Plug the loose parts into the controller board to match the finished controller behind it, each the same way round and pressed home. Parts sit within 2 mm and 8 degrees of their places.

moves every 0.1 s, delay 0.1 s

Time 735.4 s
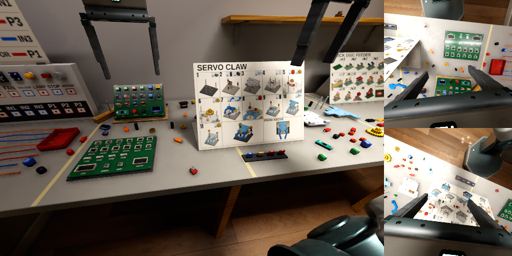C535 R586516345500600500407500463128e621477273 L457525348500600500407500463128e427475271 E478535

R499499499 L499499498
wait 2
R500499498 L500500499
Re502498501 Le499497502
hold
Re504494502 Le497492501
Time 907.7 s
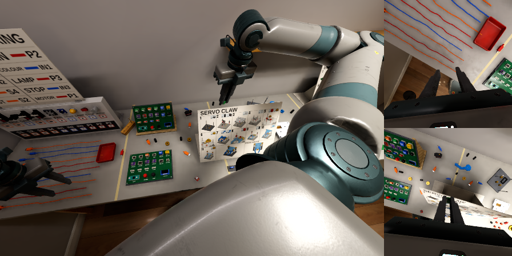C554 R530598349496599512592499538012e616544347 L366645273500600500566500575050e342545198 E467554

R441515479499478501500
R449516482499481501500e447502532
R456517484499483501500e452503525
R459517485500484501500
R461519485500485501500
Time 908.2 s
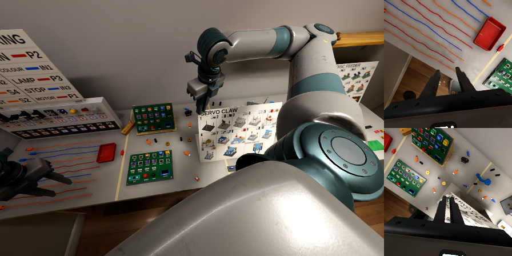C554 R507605341493599509577500564012e593545361 L366645273500600500566500575050e342545198 E467554

R461520486500485501500
R457527484500483501500
R451533482500481501500
R444541480500478500500
R440546479500477500500e431529511
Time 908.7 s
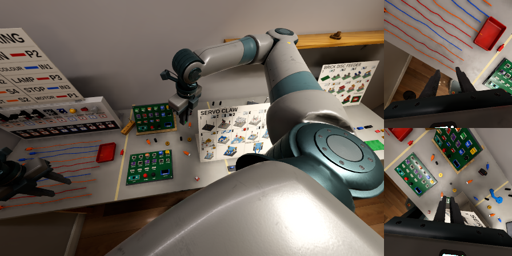C554 R487617335491599507558500582012e569552369 L366645273499600500566500575050e342545198 E467554

R439550478501475501500
R440553478501475502500
R443556478500474502500
R445557480500473501500
R449557481500471501500e446527490
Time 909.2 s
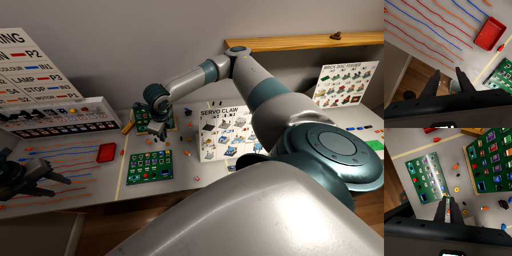C554 R462641326489599503523500597012e541567369 L366645273500600500566500575050e342545198 E467554

R455555484500470501500e453522489
R468545488500473502500
R481532493500479502500
R493516498500487502500
hold
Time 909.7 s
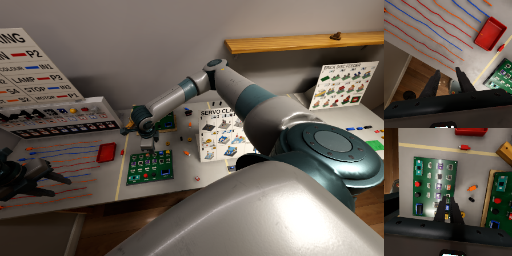C554 R448659321488599498487500599012e528574365 L366645273500600500566500575050e342545198 E467554

R501500501
hold
hold
hold
hold
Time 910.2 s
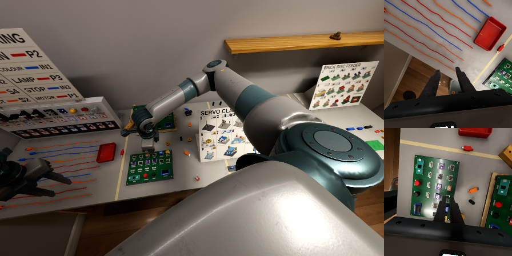C554 R448659321488599498486500599012e528574365 L366645273500600500566500575050e342545198 E467554

R503500500
hold
R503500500
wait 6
R501499500
hold
R501501500
R501506500
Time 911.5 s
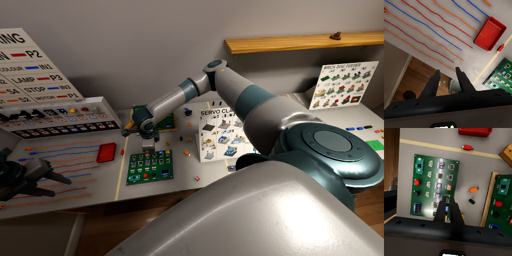C554 R449660321488599498486500599012e528575365 L366645273500600500566500575050e342545198 E467554

R501512499
R501515499
R501515499
R501512500
R501509500501500500500
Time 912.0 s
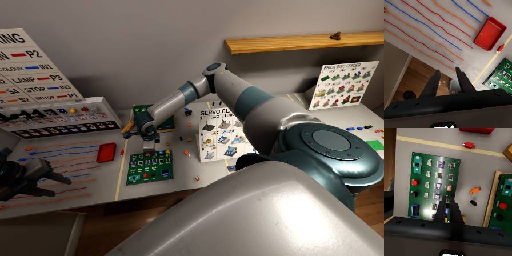C554 R448665321488599498486500599012e528578364 L366645273500600500566500575050e342545198 E467554

R501507500
R502507499
R502508499
R502510500
R501511501
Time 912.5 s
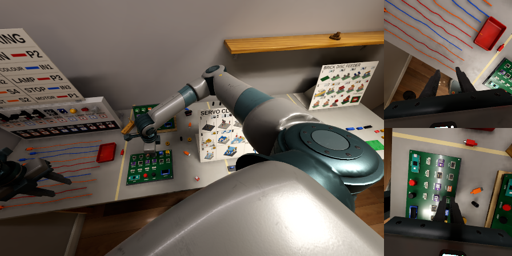C554 R448668321488599499486499599012e527580364 L366645273500600500566500575050e342545198 E467554

R501510500
hold
hold
hold
R501504501
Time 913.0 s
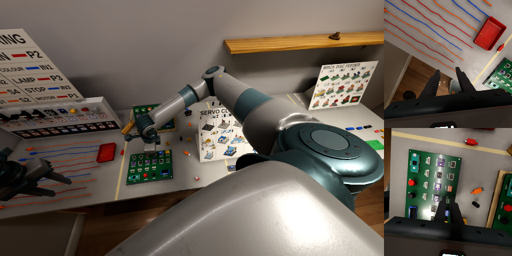C554 R448668321487599499486499599012e527580364 L366645273500600500566500575050e342546199 E467554

R501499501
R501498500
hold
hold
R501498500500500500510
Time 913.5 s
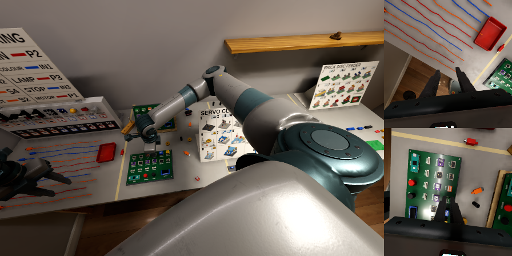C554 R448668321488599498486500599012e528580364 L366645273500600500566500575050e342545198 E467554

R501499500500500500507
hold
hold
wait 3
R502492500
R503483500500503500509
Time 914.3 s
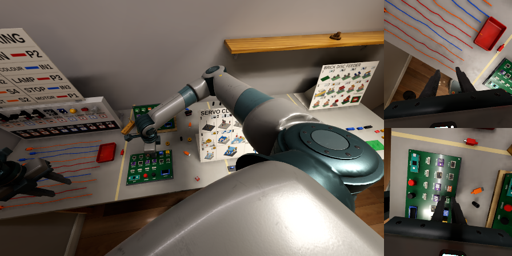C554 R448668321488599498486500599019e527579364 L366645273500600500566500575050e342545198 E467554

R504470501500516498500
R504461501500531495525
R503455501499543492500
R502455499498547492506
R502462499498540493500
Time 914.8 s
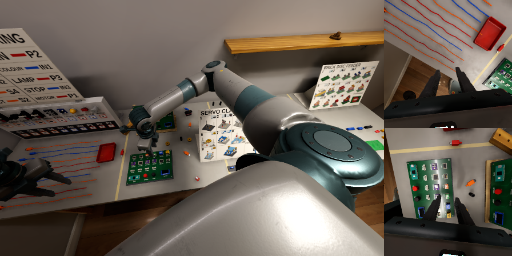C554 R449654321494600501522500597050e524573365 L366645273500600500566500575050e342545198 E467554

R502473499498529495500
R502485499499516497500
hold
R501497500
R501499500
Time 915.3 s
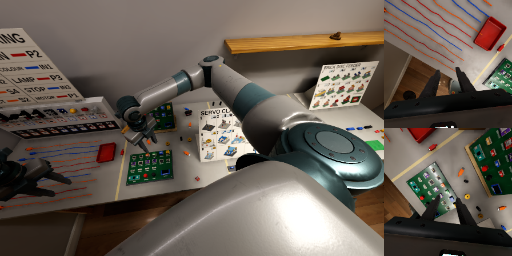C554 R450645321500600500554500584050e522570365 L366645273500600500566500575050e342545198 E467554

R501499500500500500500
B499500500
B492501500
B480504500
B465507500
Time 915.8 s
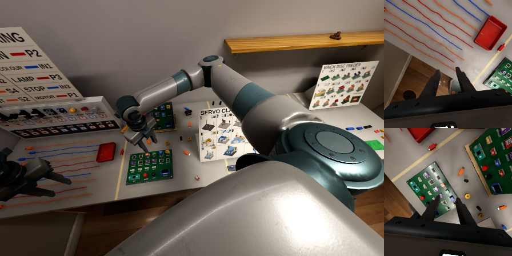C555 R450645320500600500554500584050e523570363 L366645272500600500566500575050e343545195 E467554

B452509500
B443510500
B439511500
B440511500
B445511500
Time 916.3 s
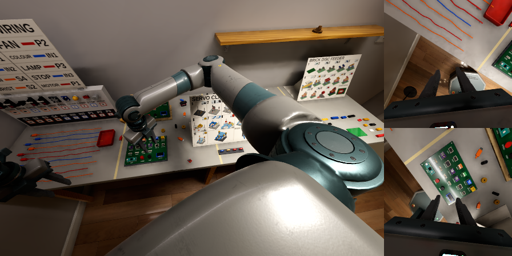C554 R449644321500600500554500584050e522570366 L366645273500600500566500575050e342545198 E467554

B454509500
B466507500
B480503501
hold
hold
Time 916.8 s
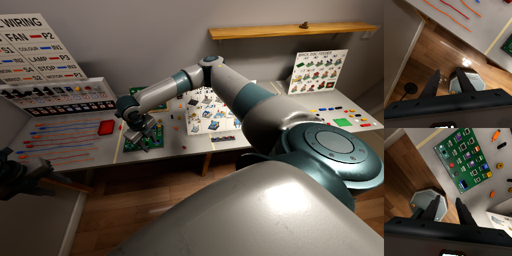C554 R449645322500600501554500584050e522570367 L366645274500600501566500575050e342546200 E467554

hold
hold
hold
hold
hold
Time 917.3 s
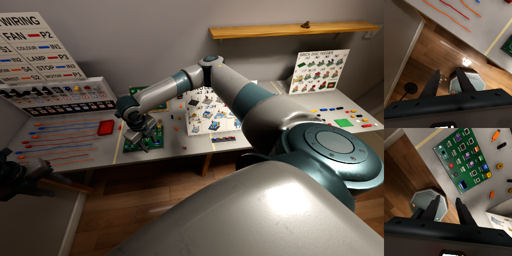C554 R450645321500600500554500584050e522570365 L366645273500600500566500575050e342545198 E467554

hold
hold
hold
hold
hold
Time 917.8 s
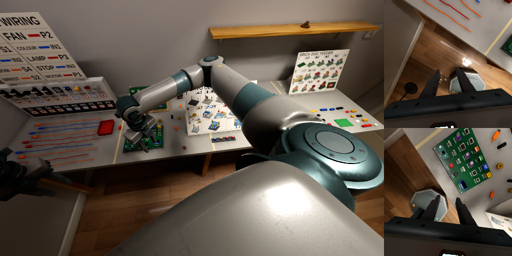C554 R450645321500600500554500584050e522570365 L366645273500600500566500575050e342545198 E467554

R504500500500505500500
R507501502500512500500
R513502504500525500500
R518502505500537500497
R523502506500546500500
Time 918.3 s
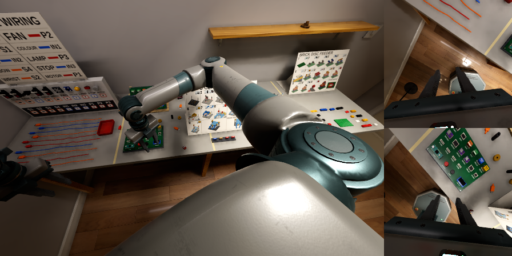C554 R453645322500600500573500569047e526572365 L366645273500600500566500575050e342545198 E467554

R526502507500551500495
R526501507500554500500
R526500508500555500494
R525500507500555500500
R526499508500555500495
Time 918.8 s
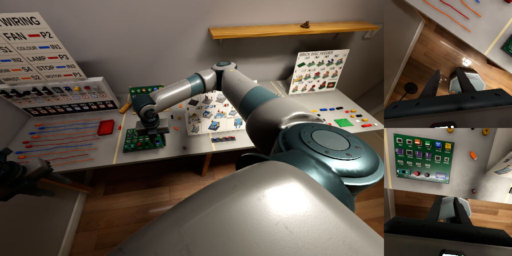C554 R463646326500600500600500496036e538577366 L366645273500600500566500575050e342545198 E467554

R526499507500555500500
R526499507500555499497
R525500507500554499500
R525501507500554499500
R525502507500555500500e528508497
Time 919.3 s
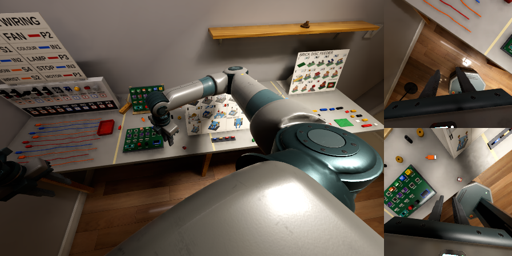C554 R474646329500600500565500424028e550582366 L366645273500600500566500575050e342545198 E467554

R526504507500555500500
R526507507500555500500
R525511507500555500500
R524515507500555500500
R523518506500554500500
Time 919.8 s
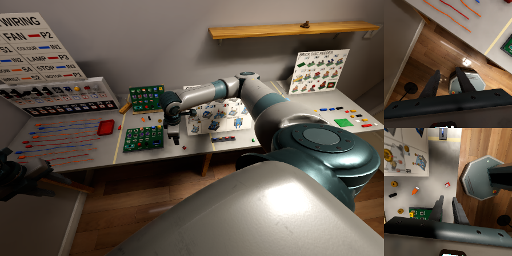C554 R484650332500600500488500401028e563587363 L366645273500600500566500575050e342545198 E467554

R520522505500552500500
R516524504500548500500
R510522503500537500500
R505516502500526500500
R502509500
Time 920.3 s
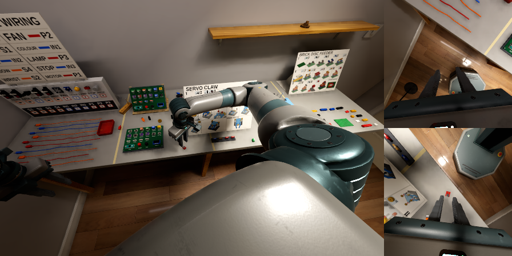C554 R490659334500600500431500428028e571595358 L366645273500600500566500575050e342545198 E467554

R501504499500506500500
hold
hold
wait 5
R501506500501499500500
R500513500e498503499
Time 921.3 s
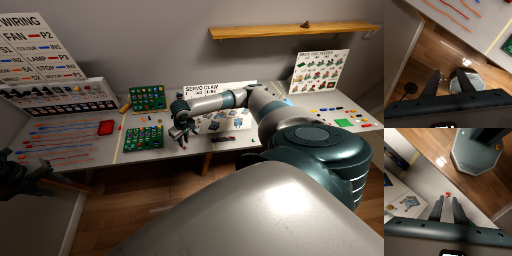C554 R490661334500600500427500432028e571596358 L366645273500600500566500575050e342545198 E467554

R500522499500499500500
R500526500
R501522499
R501515500
R501507499
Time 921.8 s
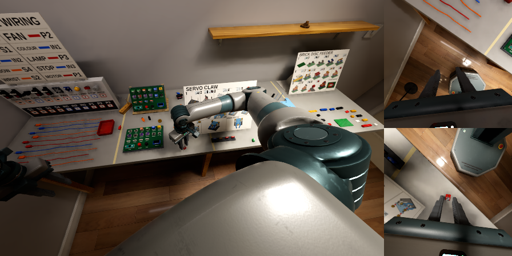C554 R490670334500600500428500431028e572599356 L366645273500600500566500575050e342545198 E467554

hold
hold
R501499500500500500472
hold
hold
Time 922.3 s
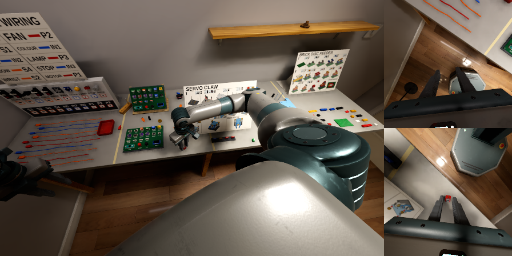C554 R490671334500600500428500431010e572599356 L366645273500600500566500575050e342545198 E467554

hold
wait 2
R501492499
R500483500
R497469500501497500500
R492460501500493500500
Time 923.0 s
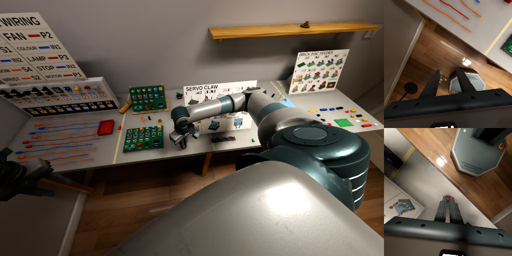C554 R489668334500600500428500431010e571597357 L366645273500600500566500575050e342545198 E467554

R476458505500487500500
R459464510500482500500
R442474515500479500500
R431483518500477500500
R425490518500477500500
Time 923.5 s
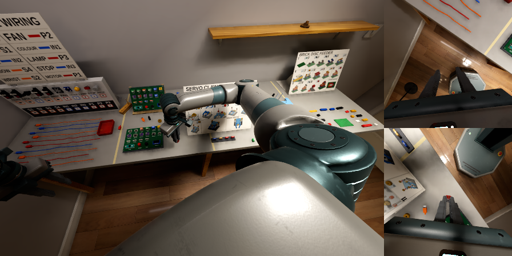C554 R474653338500600500445500416010e552591362 L366645273500600500566500575050e342545198 E467554

R423495518501477500500e427487501
R423497519501477501500
R423499520501476501500
R423500520501476502500
R424503520501476502500
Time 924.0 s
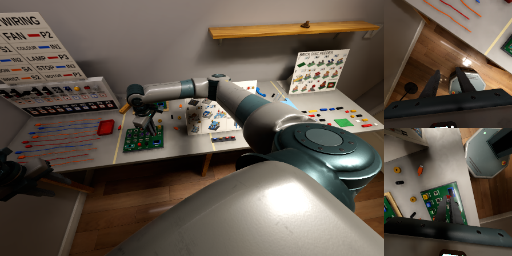C554 R441651346501600499478499403010e521585360 L366645273500600500566500575050e342545197 E467554

R429508518501477502500
R438513516501478502500
R457518511502482502500
R476518507502487501500
R492513504502493501500
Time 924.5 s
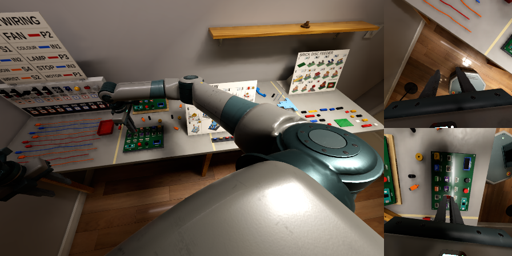C554 R414656353501600499510499400010e499583351 L366645273500600500566500575050e343545198 E467554

R499507502
hold
hold
hold
hold
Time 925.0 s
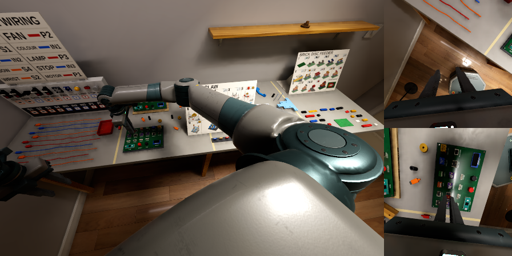C554 R413659354500600501514501401010e498584351 L366645273500600500566500575050e342545198 E467554

hold
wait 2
R502504499
R502510499
R502515499
R502516499
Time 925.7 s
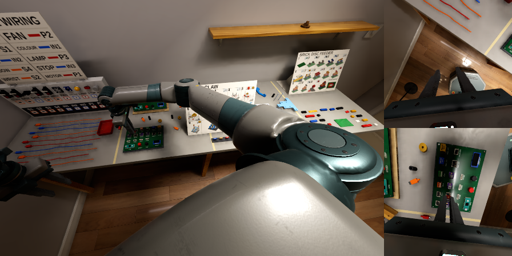C554 R413661353500600500514500401010e498586350 L366645273500600500566500575050e342545198 E467554

R502513500500499501500
R502509500
R502507500
R501507499500500500500
R501507499
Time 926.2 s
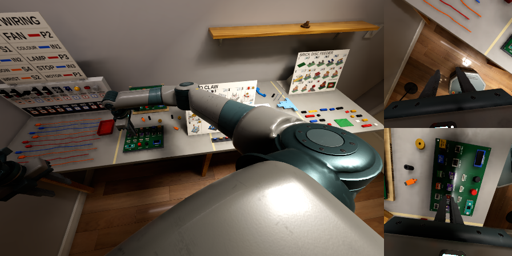C554 R413666353500600500515500401010e498588349 L366645273500600500566500575050e342545198 E467554

R501508499
R502509500
R502510500
hold
hold
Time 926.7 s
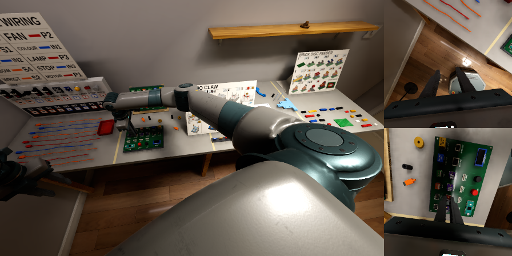C554 R412667354500600500514500401010e497589349 L366645273500600500566500575050e342545198 E467554

R502503499
R502498499e498496501
R502497499
hold
hold
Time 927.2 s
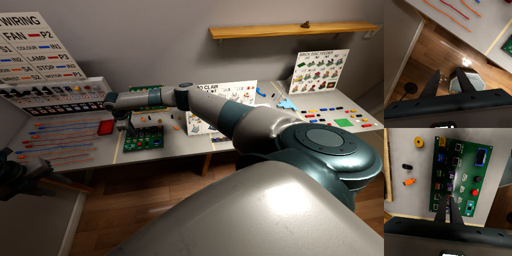C554 R413667353500600500514500401010e498588349 L366645273500600500566500575050e343545198 E467554

hold
hold
R502498499500500500510
R502498499500500500507
hold
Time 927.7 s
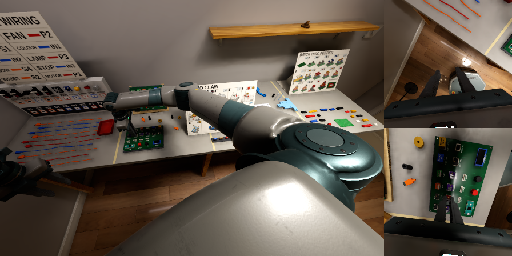C554 R413667353499600500514501401020e498588349 L366645273500600500566500575050e343545197 E467554

R502500500
hold
R501500500
hold
hold
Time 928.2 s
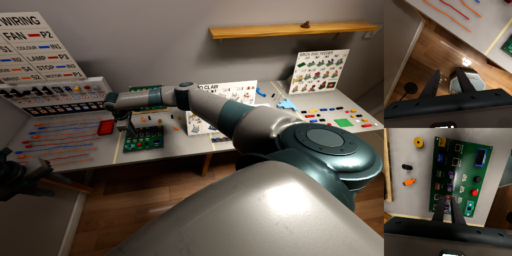C554 R413667353500600500514500401017e498588349 L366645273500600500566500575050e342545198 E467554

hold
R502492500
R503485500
R509475500
R519470499
R539470499
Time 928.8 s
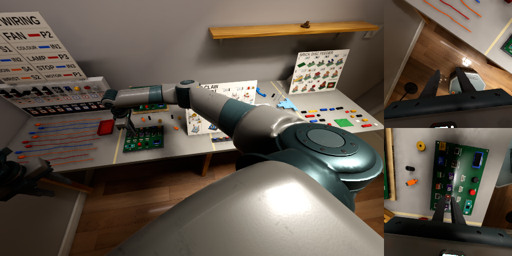C554 R416661353500600501514501401017e501585352 L366645273500600500566500575050e343545198 E467554

R558475498
R573483498499501499500
R579489498499501499503e570499523
R581494498e572498519
R581496497
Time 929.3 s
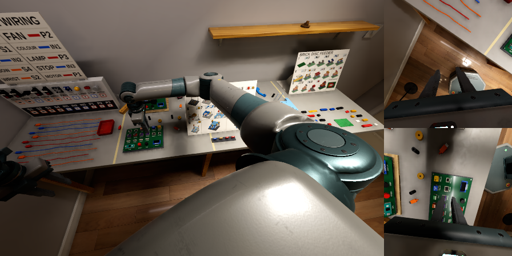C554 R443653353499600501514501401020e529584363 L366645273500600500566500575050e342545197 E467554

R581498497
R581498497
R581499497
R581500497
R580500498499501499500
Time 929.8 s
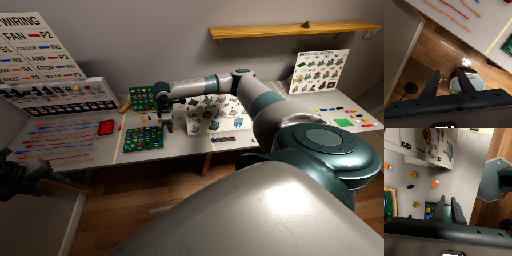C554 R477652352499600501513501401020e562582365 L366645273500600500566500575050e342545197 E467554

R579500497
R578500498
R579500497e576480478
R579500498e576477473
R580500497e575472468
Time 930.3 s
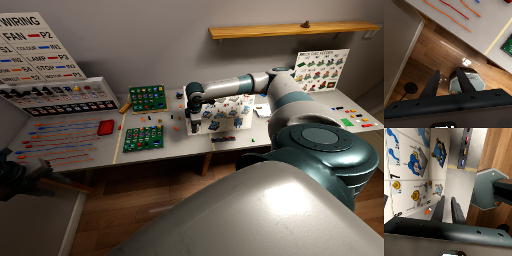C554 R511653351500600501513501401020e596576356 L366645273500600500566500575050e342545197 E467554

R580500497
R580500498499501500500
R579501497
R578503497
R574507497
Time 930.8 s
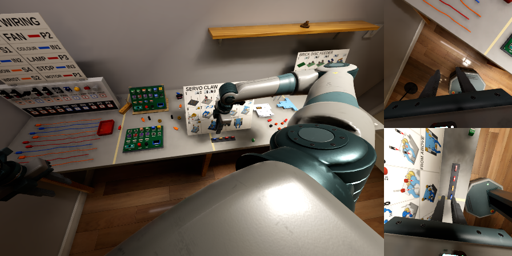C554 R545654351499600500512500401020e626562338 L366645273500600500566500575050e342545198 E467554

R567511498
R549514499
R530514499
R513511499
hold
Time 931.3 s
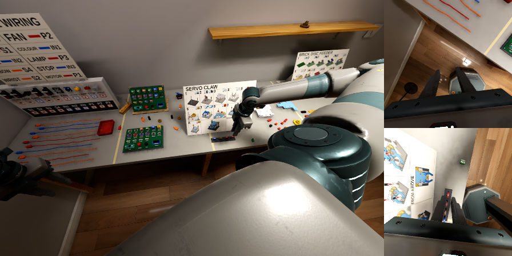C554 R564659351500600500512500401020e636553326 L365645273500600500566500575050e341545198 E467554

R501501499
hold
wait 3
R499499499
R499499498
hold
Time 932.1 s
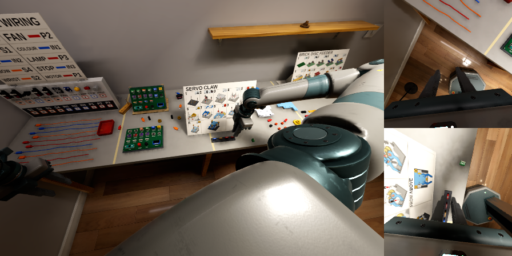C554 R565660350500600500512500401020e636553326 L366645273500600500566500575050e341545198 E467554

hold
hold
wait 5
R500506500
R500514500
R500522500
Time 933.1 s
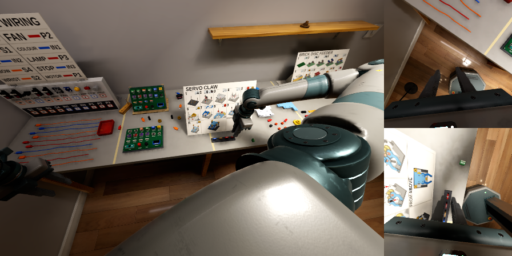C554 R565662351500600500512500401020e636554327 L366645273500600500566500575050e341545198 E467554

R500526500
R500522499
R500515499
hold
R500502499
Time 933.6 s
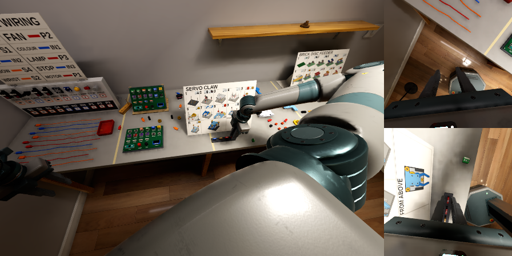C554 R565670351500600499512500401020e634557329 L366645273500600500566500575050e341545198 E467554

hold
R500499499501500500480
R500499499
hold
hold
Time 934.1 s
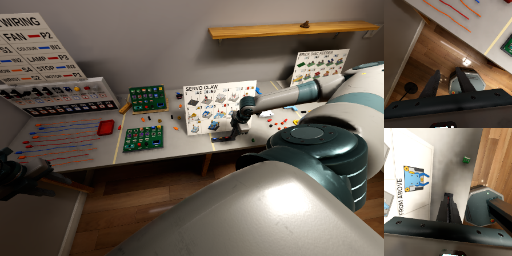C554 R564670351500600500512500401004e634558329 L366645273500600500566500575050e341545198 E467554

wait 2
R500497499
R500496499
R500493499
R500490499
R499480499
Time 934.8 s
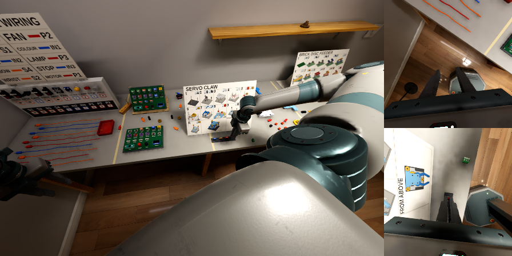C554 R564669350500600500512500401004e634557329 L366645273500600500566500575050e341545198 E467554

R496471499
R482465499
R466466498
R446472497
R432479498e459530543
